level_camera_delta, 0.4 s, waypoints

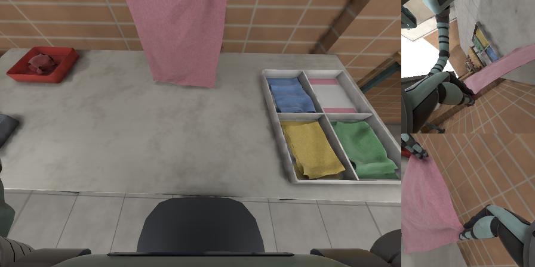R 53 52 444, 7 99 11, -31 -8 95, 0, tips 12 32 106, 17 43 106, 5 42 107. L -170 67 444, 55 32 77, -82 0 58, 0, tips 9 -38 105, 18 -40 105, 1 -41 106. Base. Head 0 49. Camera 451, 0 89 46, 100 0 0

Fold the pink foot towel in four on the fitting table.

R500514513500500500500t504528489i499484493m499490495 L499515514494493503500t505478491i498514494m503509496
